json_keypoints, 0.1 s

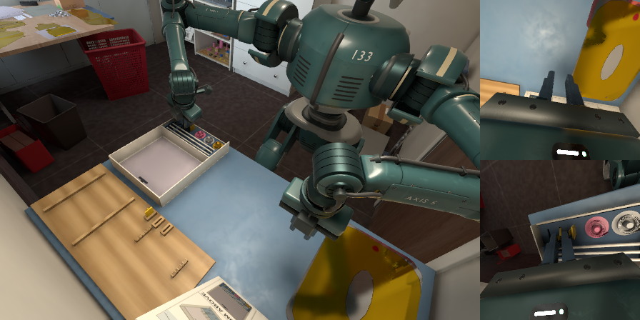R 298 -365 836, -21 -27 -94, 1 96 -28, 8. L 454 146 929, -9 1 -100, -1 100 1, 22. Base. Camera 728 145 1371, -57 -36 -74, -60 80 8
{"right": {"points": [323.1, -332.2, 948.6, 297.4, -378.7, 840.1, 297.6, -351.5, 832.1]}, "left": {"points": [464.6, 145.4, 1048.4, 453.8, 167.5, 929.1, 454.1, 125.1, 928.7]}, "base": [0.0, 0.0, 0.000]}

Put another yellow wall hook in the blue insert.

{"right": {"points": [316.4, -346.1, 952.5, 297.4, -378.1, 837.9, 297.5, -358.0, 834.1]}, "left": {"points": [464.3, 145.1, 1048.5, 453.6, 167.3, 929.1, 453.8, 124.9, 928.8]}}
